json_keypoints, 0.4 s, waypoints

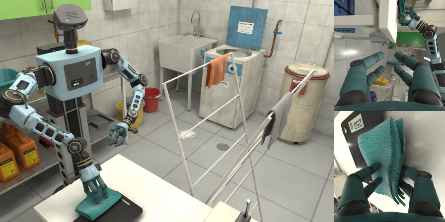R 635 -340 893, 53 -7 -84, -83 12 -54, 30, tips 19 -25 131, 19 21 130, -19 20 131, -19 -25 131. L 366 -31 874, 30 -94 -17, 5 -16 98, 20, tips 19 18 131, 19 -18 131, -19 -18 131, -19 18 131. Camera 1311 -775 1701, -54 69 -48, 78 63 2
{"right": {"points": [570.5, -331.8, 993.7, 655.4, -342.7, 906.0, 613.7, -336.8, 879.1], "thumb": [19.0, -25.1, 130.7], "index": [18.6, 21.2, 130.4], "middle": [-18.6, 19.8, 130.5], "ring": [-18.6, -24.7, 130.8]}, "left": {"points": [329.3, 81.3, 894.7, 366.9, -34.4, 893.3, 364.8, -27.8, 854.3], "thumb": [18.5, 18.2, 130.9], "index": [18.6, -17.6, 131.4], "middle": [-18.6, -18.2, 131.0], "ring": [-18.6, 18.2, 130.9]}}

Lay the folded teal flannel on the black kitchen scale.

{"right": {"points": [570.7, -331.4, 992.9, 642.9, -340.6, 897.0, 626.2, -338.2, 886.3], "thumb": [18.9, -14.3, 128.2], "index": [18.6, 9.6, 127.2], "middle": [-18.6, 7.5, 127.1], "ring": [-18.6, -9.1, 127.3]}, "left": {"points": [329.3, 81.4, 894.6, 367.0, -34.2, 893.3, 364.9, -27.7, 854.5], "index": [18.6, -17.7, 131.3], "middle": [-18.6, -18.2, 130.9], "ring": [-18.6, 18.3, 130.9]}}
